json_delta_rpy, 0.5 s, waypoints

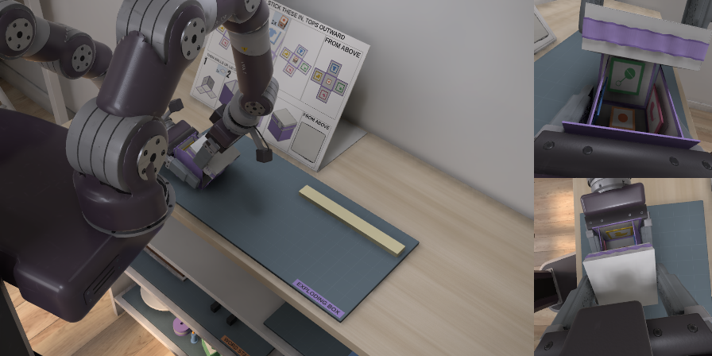R 450 -85 905, 7 50 -86, 99 -15 -1, 83. L 456 -58 829, -15 -93 -34, -99 15 1, 77. Base. Camera -425 -655 1816, 64 33 -69, 47 -88 1

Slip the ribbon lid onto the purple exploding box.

{"right": {"position": {"x": 6.9, "y": 39.1, "z": 2.3}, "rotation": {"roll": -16.8, "pitch": 2.2, "yaw": -0.3}, "grip": 0.78}, "left": {"position": {"x": 0.1, "y": -0.2, "z": 0.0}, "rotation": {"roll": -0.1, "pitch": 0.4, "yaw": 0.4}, "grip": 0.71}, "base": {"forward": -0.1, "left": 0.2, "turn_left": 0.0}}
